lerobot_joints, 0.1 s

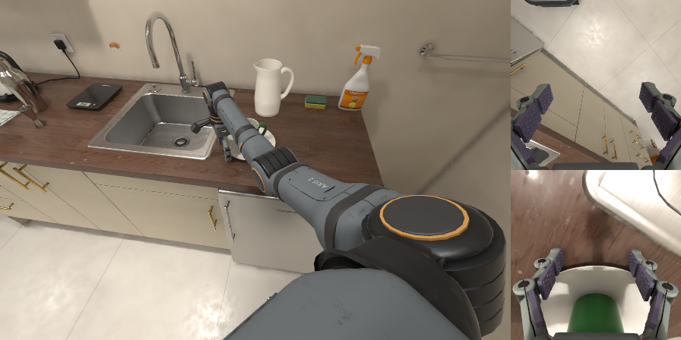R joints 55 9 44 5 -99 100, 652 -299 11, 0 0 -100, 96 -28 0, 82. L joints 0 135 118 132 -70 21, 402 338 256, 0 0 -100, 0 100 0, 106. Torso joints 754. Camera 117 -44 574, 52 -39 -76, -60 -80 0
{"right_j1.pos": 54.6, "right_j2.pos": 8.7, "right_j3.pos": 44.1, "right_j4.pos": 5.0, "right_j5.pos": -98.6, "right_j6.pos": 99.8, "right_grip.pos": 78, "left_j1.pos": -0.4, "left_j2.pos": 135.4, "left_j3.pos": 118.2, "left_j4.pos": 131.6, "left_j5.pos": -69.9, "left_j6.pos": 20.7, "left_grip.pos": 100, "t1.pos": 753.9}

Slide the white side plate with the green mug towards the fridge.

{"right_j1.pos": 55.0, "right_j2.pos": 10.1, "right_j3.pos": 42.9, "right_j4.pos": 5.7, "right_j5.pos": -98.0, "right_j6.pos": 101.9, "right_grip.pos": 77, "left_j1.pos": -0.4, "left_j2.pos": 135.6, "left_j3.pos": 118.2, "left_j4.pos": 131.7, "left_j5.pos": -69.8, "left_j6.pos": 20.6, "left_grip.pos": 100, "t1.pos": 753.8}
